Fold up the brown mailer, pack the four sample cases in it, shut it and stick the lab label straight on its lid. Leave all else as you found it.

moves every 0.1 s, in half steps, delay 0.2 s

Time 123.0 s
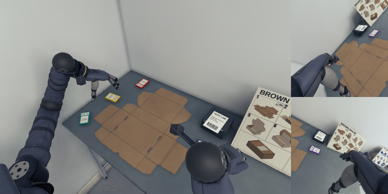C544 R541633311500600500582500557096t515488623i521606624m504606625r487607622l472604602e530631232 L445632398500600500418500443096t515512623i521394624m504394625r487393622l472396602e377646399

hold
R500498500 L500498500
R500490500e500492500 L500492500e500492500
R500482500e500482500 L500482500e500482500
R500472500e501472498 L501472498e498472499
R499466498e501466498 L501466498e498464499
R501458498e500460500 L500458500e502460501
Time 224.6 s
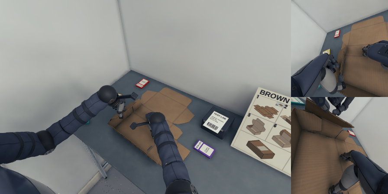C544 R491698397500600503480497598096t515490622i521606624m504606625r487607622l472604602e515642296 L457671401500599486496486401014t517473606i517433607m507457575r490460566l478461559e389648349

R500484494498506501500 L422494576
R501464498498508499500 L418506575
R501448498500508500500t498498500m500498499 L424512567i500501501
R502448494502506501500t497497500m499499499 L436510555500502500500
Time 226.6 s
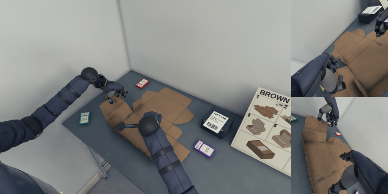C544 R490667370501600509505491599096t516488623i521606624m504606626r487607622l472604602e525649274 L453665417496600493418493443013t517474606i517433608m507457575r490460566l478461559e375637360

R490494454501508498500 L524510486503538497500
R486498453502508501500 L526508488501540496500
R486500453502506501500 L526508486501540496500
R485500455502506501500 L525510484503538497500
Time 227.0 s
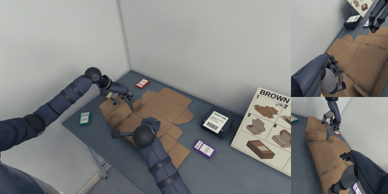C544 R488665360502599511510489599096t516488623i521606624m504606626r487607622l472604602e524651267 L458667415497600496405496468013t517474606i517433608m507457575r490460566l478461559e378636362

R485502455502506501500 L524510486503538497500
R485502455502506501500 L523512485501538498500
R485502455500506500500 L523512485501540498500
R485504455500506500500 L524512486503540497500
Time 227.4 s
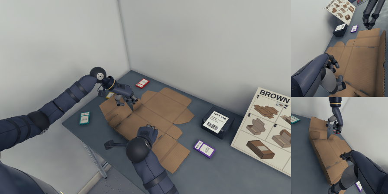C544 R485665350502599513515487598096t516488623i521606624m504606626r487607622l472604602e523653259 L464669411498600498400498497013t517474606i517433608m507457575r490460566l478461559e382635363

R485504455502506499500 L525510484503538497500
R485502455502506499500 L523510485501536496500
R489500470 L515506490501524498500
R496500491500502500500
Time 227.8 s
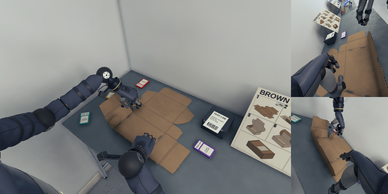C544 R482666341503599514519486597096t516488623i521606624m504606626r487607622l472604602e520655251 L469671408500600500403500525013t517474606i517433608m507457575r490460566l478461559e389632365

R500502500
L499500502500500500500
R500500500
hold
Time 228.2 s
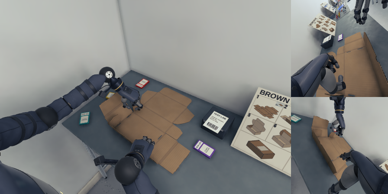C544 R481666340503599514520486597096t516488623i521606624m504606626r487607622l472604602e520655250 L470672408500600500404500529013t517474606i517433608m507457575r490460566l478461559e390632365

Li500499500
Lt500502504i499496505m499500503r500500501
Lt501511513i499485514m499499518r500502511l501501504
Lt501523517i501472516m498479539r498492536l501501524
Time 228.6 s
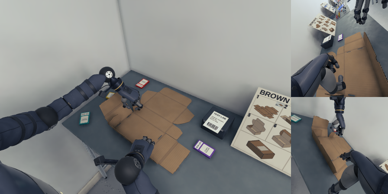C544 R482666339503599514520486597096t516488623i521606624m504606626r487607622l472604602e520655250 L470672408500600500404500529015t517474607i517432610m506457575r490460566l478461559e390632365

Lt500531512i503470509m498446544r497464553l498479545
Lt498527504i505482502m499447529r496437541l492444540
Lm500464509r498444517l492440518
Lt498506498i502495499m500483500r501468500l496462499
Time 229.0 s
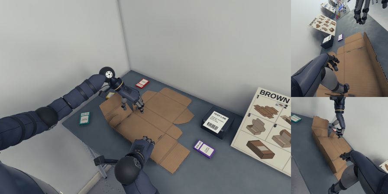C544 R482666339503599514520486597096t516488623i521606624m504606626r487607622l472604602e520655250 L470672408500600500404500529086t517506624i519399625m504412625r487426621l476439606e390632365

Lt499502499m500491500r501488498l500485495
Lt499501500l501493497
Ll500495497
Ri499500500m500495500r500499500
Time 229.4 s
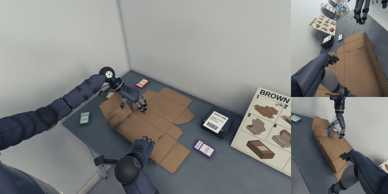C544 R482666340503599514520486597096t516488623i521606624m504606626r487607622l472604602e520655250 L470672408500600500404500529096t515513623i521394624m504394625r487393621l472398604e390632365

Ri497500500m500474496r500482501l500494503
Ri496500499m501449478r501452490l503467506
Ri496500499m502447455r502438461l507441489
Rm502468460r502458450l507444460
Ri498501500m501490477r501484463l502472455
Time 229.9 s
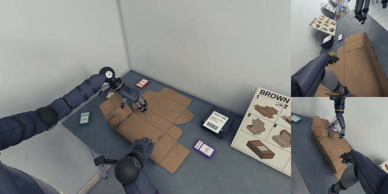C544 R482666340503599514520486597081t516488623i518605624m505564612r488569617l474581609e520655250 L470672408500600500404500529096t515512623i521394624m504394625r487393621l473398604e390632365

Rm500498493r501498481l501496471
Rm500499494l500501490
Rm500500495r500500495l501500496
Rr500500498
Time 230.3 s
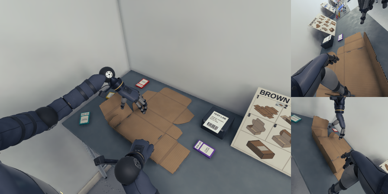C544 R482666339503599514520486597072t516488623i515606623m506543579r490540569l478539562e520655250 L470672408500600500404500529096t515512623i521394624m504394625r487393621l473398604e390632365

R500508500e505506503 L500508500e498506501
R500522500e505520503 L500522500e498522501
R500534500e501534502 L500536500e498536499
R500536500e499538502 L500536500e500536500
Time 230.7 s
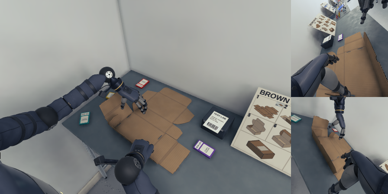C544 R482667339503599514520486597072t516488623i515606624m506544574r490540566l479539560e521657251 L470673408500600500404500529096t515512623i521394624m504394625r487393621l473398604e390634366

R500524500e500528500 L500524500e500526500
Re500512500
hold
hold
